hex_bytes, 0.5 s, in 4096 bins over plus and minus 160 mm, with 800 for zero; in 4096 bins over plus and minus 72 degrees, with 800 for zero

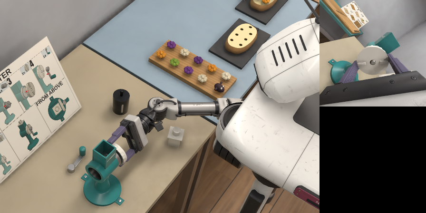R 17 1385 941, -57 0 -82, -36 -90 25, 83. Base. Camera 1532, 9 77 63, 99 -11 0

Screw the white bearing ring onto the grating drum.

7FC80C822800800800483800800800
